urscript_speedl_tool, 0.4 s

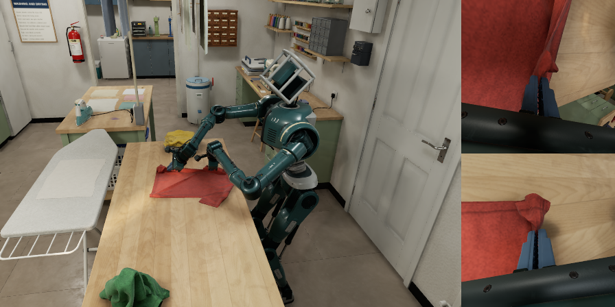R -317 872 1510, -59 72 37, -7 -50 86, 4. L -81 850 1484, -10 85 52, -4 -53 85, 4. Base. Camera 1790, 1 46 89, 100 -2 0

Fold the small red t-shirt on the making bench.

speedl(in_tool([-0.004, -0.032, 0.005, -0.27, 0.12, -0.17]), a=5) # right
rq_move(255) # right
speedl(in_tool([-0.004, -0.079, 0.018, -0.26, 0.04, 0.00]), a=5) # left
rq_move(248) # left
set_base([0.000, 0.000, 0.000])
